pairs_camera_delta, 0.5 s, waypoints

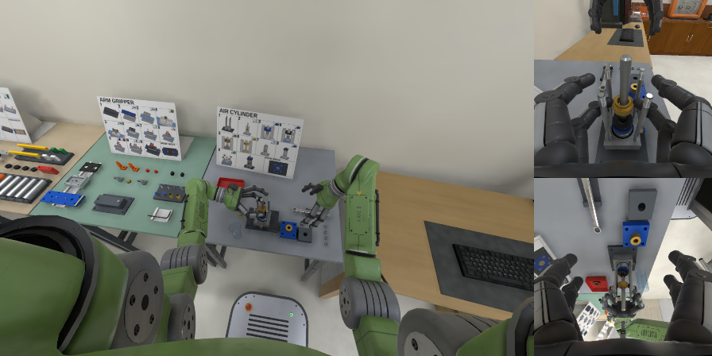R 151 107 716, -40 49 77, -14 80 -58, 119, tips 18 -68 146, 18 68 147, -18 68 147, -18 -68 147. L -20 109 768, 96 26 12, -15 80 -58, 73, tips 18 44 147, 18 -44 147, -18 -21 147, -18 22 147. Base. Camera 822, 0 -59 -81

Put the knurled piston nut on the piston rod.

R: position x=+0 y=+0 z=+0 thumb thumb_x=+0 thumb_y=+0 thumb_z=+0 index index_x=+0 index_y=+0 index_z=+0 middle middle_x=+0 middle_y=+0 middle_z=+1 ring ring_x=+0 ring_y=+1 ring_z=+1 | L: position x=-1 y=+13 z=+17 rotation rx=+0.1 ry=-0.3 rz=+0.0 grip=+1 thumb thumb_x=+0 thumb_y=+0 thumb_z=+0 index index_x=+0 index_y=+0 index_z=+0 middle middle_x=+0 middle_y=+8 middle_z=-3 ring ring_x=+0 ring_y=-8 ring_z=-2 | base forward=+0 left=+0 turn_left=+0.0
